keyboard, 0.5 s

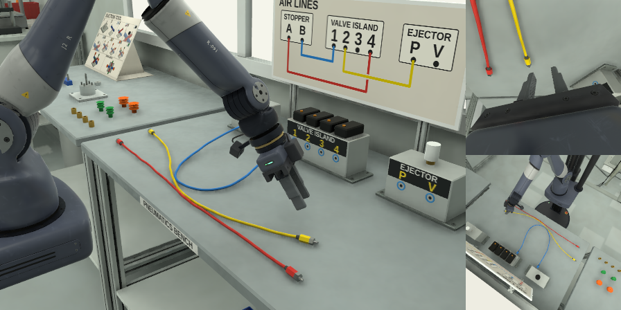R 130 429 800, 48 87 -14, 28 0 96, 34. Base. Camera 505, 0 39 92, 100 1 0

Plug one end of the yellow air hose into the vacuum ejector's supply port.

> d4 f23 s36 e10
